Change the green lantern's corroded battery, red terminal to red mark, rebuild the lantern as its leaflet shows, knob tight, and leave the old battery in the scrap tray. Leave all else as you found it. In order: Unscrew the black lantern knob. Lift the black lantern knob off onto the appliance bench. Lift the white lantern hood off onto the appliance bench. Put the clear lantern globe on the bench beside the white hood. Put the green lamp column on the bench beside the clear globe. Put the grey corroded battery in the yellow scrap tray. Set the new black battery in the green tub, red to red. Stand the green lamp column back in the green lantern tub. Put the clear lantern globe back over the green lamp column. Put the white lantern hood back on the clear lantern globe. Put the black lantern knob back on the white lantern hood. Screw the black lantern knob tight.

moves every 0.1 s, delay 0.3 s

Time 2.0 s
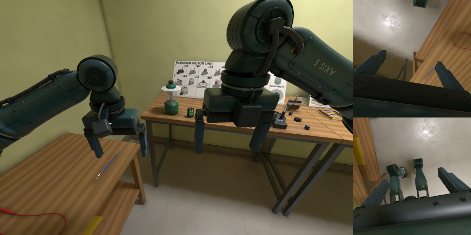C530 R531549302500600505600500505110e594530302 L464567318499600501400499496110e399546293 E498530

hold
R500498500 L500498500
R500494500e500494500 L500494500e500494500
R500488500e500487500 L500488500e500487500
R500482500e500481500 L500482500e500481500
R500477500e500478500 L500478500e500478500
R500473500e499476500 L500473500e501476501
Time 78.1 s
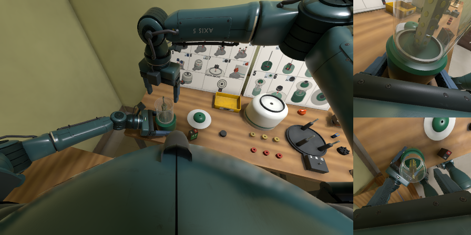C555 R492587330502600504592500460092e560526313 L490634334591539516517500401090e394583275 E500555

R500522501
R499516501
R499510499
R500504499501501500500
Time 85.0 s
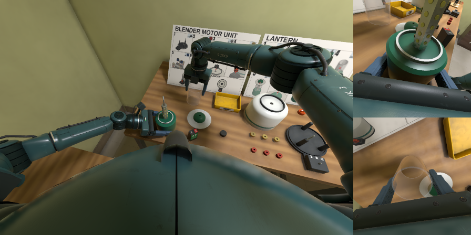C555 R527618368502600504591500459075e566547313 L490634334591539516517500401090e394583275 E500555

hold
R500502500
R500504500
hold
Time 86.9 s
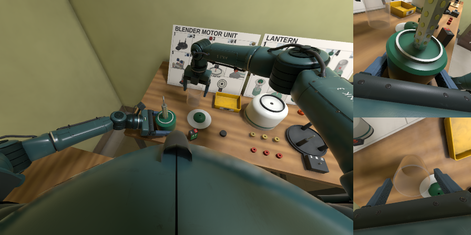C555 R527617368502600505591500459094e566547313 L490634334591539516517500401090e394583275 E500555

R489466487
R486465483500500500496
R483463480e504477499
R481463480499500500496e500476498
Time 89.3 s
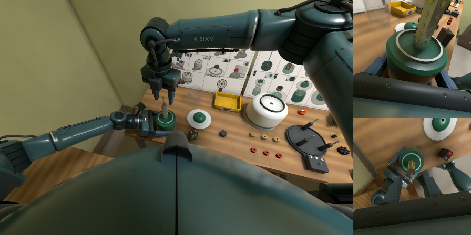C555 R492591329502600504592500460047e561528314 L490634334591539516517500401090e394583275 E500555

R501517501e500505500
R500511501500500500497
R500506501
R500502500
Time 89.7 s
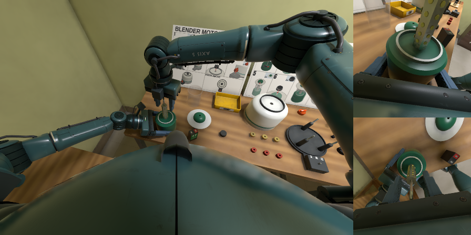C555 R493600329502600504592500460047e560533314 L490634334591539516517500401090e394583275 E500555

hold
hold
hold
hold
R498499499500500500494
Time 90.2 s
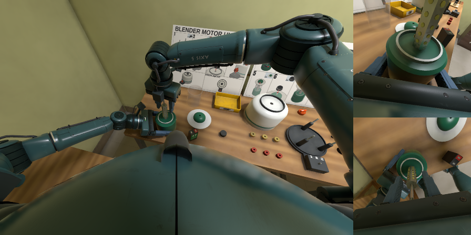C555 R493603330502600504592500460044e560534314 L490634334591539516517500401090e394583275 E500555

R497499498
R497500499500500500494
R499500500500500500494
R500500500500500500494
R501500500500500500494
R501500500500500500494
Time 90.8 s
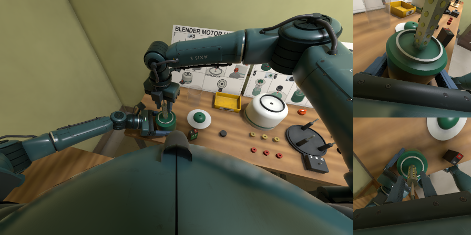C555 R492603329502600504592500460036e559534314 L490634334591539516517500401090e394583275 E500555

R500500500500500500494
R500500500500500500494
R500500500500500500494
hold
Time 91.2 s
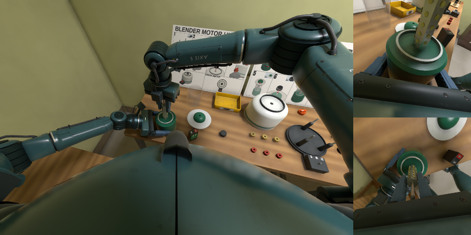C555 R492603329502600504592500460024e559534314 L490634334591539516517500401090e394583275 E500555

R500500500500500500494
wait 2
R500498500
R499495499
R499492499
R499491500
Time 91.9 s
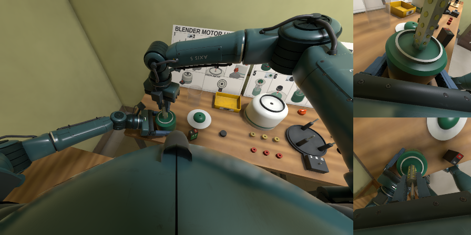C555 R492603329502600504592500460020e559534314 L490634334591539516517500401090e394583275 E500555

R500490500
R500489500
R500487499
R499483499
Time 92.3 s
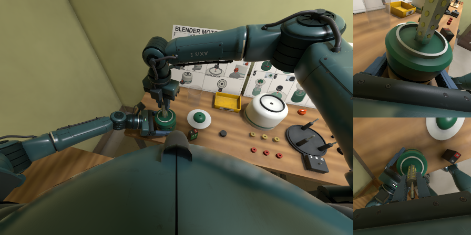C555 R492600329502600504592500460020e559532314 L490634334591538516517500401090e394583275 E500555

R499481499
R500481498
R500480499
R500480500
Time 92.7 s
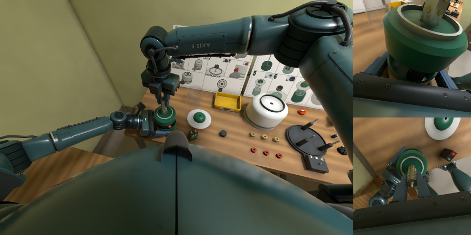C555 R492593329502600505592500460020e560529314 L490634334591538516517500401090e394583275 E500555

R501480500
R501480500
R500481500
R500481500
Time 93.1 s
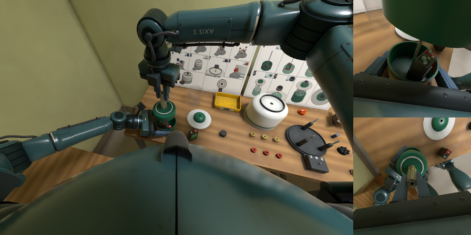C555 R492586329502600505592500460020e560525313 L490634334591538516517500401090e394583275 E500555

R500480500
R500480500
R500480501
R500480500
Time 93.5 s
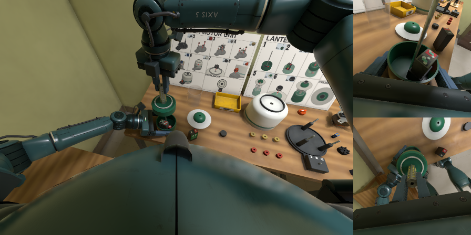C555 R492577329502600505592500460020e561521313 L490634334591538516517500401090e394583275 E500555

R500481501
R501481501
R500480501
R500480501
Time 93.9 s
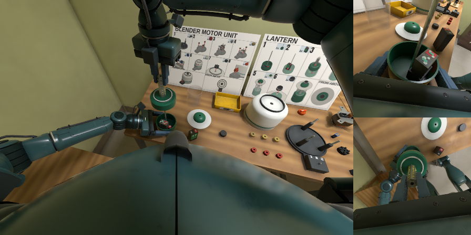C555 R492568329502600504592500460020e561517312 L490634334591539516517500401090e394583275 E500555

R499485500
R500490500
R500495500
hold
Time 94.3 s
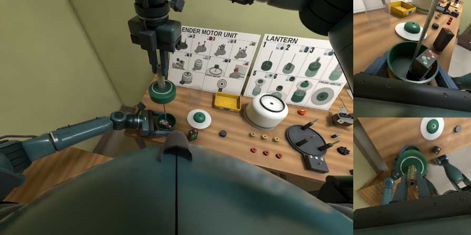C555 R492559329502600504592500460020e560514311 L490634334591539516517500401090e394583275 E500555

hold
R502500508
R505501517
R507502525
R507502530
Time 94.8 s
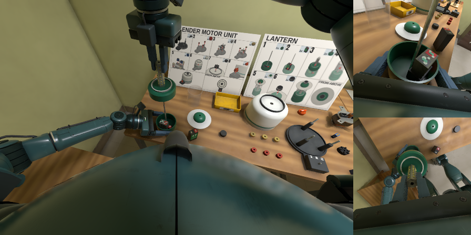C555 R492558329502600504592500460020e560512310 L490634334591539516517500401090e394583275 E500555

R506502531
R506503532
R506504532
R507504531
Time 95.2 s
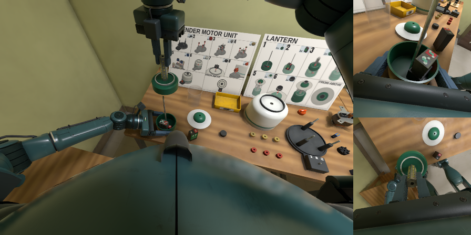C555 R494558339502600504592500460020e558514311 L490634334591539516517500401090e394583275 E500555

R507509526
R506516522
R504525516
R503533510
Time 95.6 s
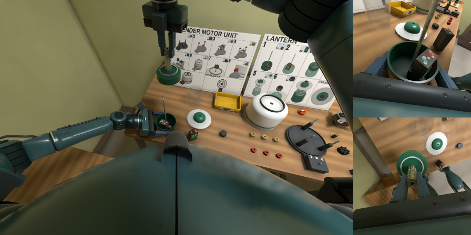C555 R497560353502600504592500460020e553517311 L490634334591539516517500401090e394583275 E500555

R503538506
R502539505
R501538506
R501537506
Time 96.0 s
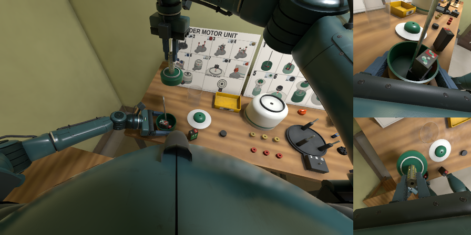C555 R499568360502600504592500460020e550523313 L490634334591539516517500401090e394583275 E500555

R501535505
R501533504
R501528502
R501522501
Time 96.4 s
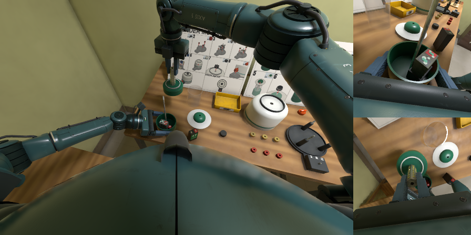C555 R500587362502600504592500460020e550532314 L490634334591539516517500401090e394583275 E500555

R501520500
R500520500
R500520500
R499520500
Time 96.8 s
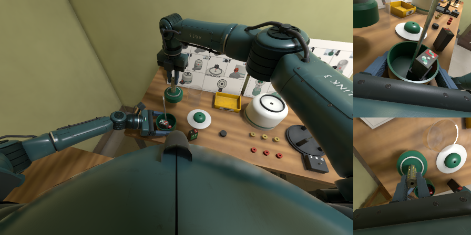C555 R500599364502600504592500460020e549538313 L490634334591539516517500401090e394583275 E500555

R499520499
R498518499
R499514500
R500508501
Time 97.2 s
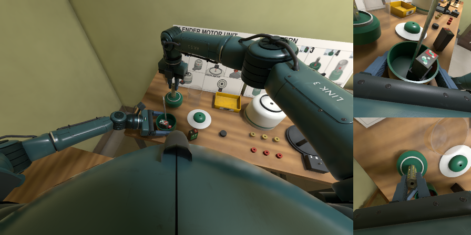C555 R500608364502600504592500460020e547543313 L490634334591539516517500401090e394583275 E500555

R500503501
hold
hold
R500502499500500500525 L500500500500500500520
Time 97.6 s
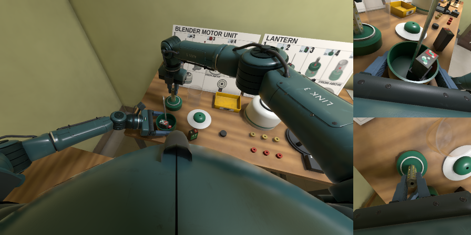C555 R500614364502600504592500460020e546547312 L490634334591539516517500401090e394583275 E500555

hold
hold
L500500500
hold
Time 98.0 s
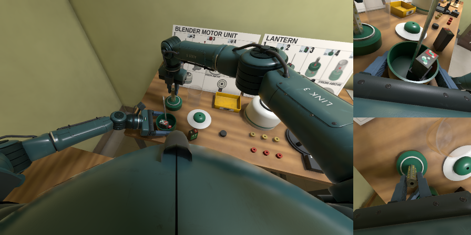C555 R500615364502600504592500460028e545547312 L490634334591539516517500401095e394583275 E500555

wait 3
R500492500
R501483500500500500504
R501475500
R500470499500500500505
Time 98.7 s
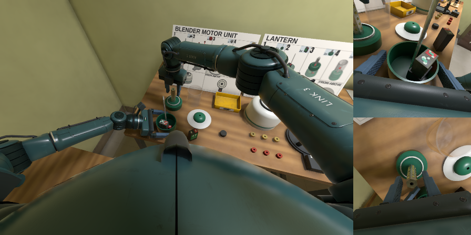C555 R500615363502600504592500460045e546547312 L490634334591539516517500401110e394583275 E500555

R499466497e507476502
R499464495e508477501
R500463492e512479500 L500500500500501500500
R501463487e514478500 L500500500500502500500
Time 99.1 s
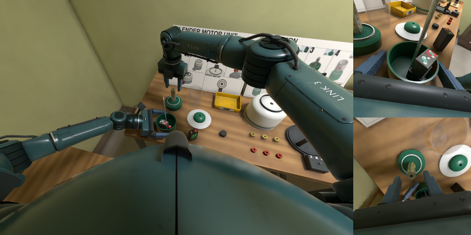C555 R500605363502600505592500460050e548541313 L490634334591539516517500401110e394583275 E500555

R501461483 L500499500500504500500
R500461480 L499500499500506500500
R499465478501500500500 L499499499500509500500
R498472475502500499500 L500499499500510500500
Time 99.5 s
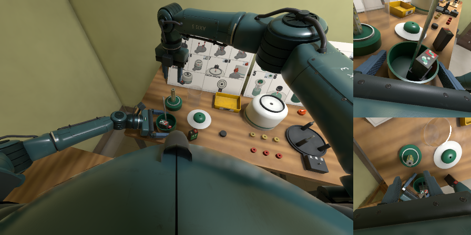C555 R500589360502600505592500460050e553531314 L490634334591538514516500401110e394583275 E500555

R496482470505501497500 L500499499500512500500
R493491466507501497500 L499500498500513500500
R492497464508500496500 L499500499500513500500
R493501464509500495500 L499500499500514500500
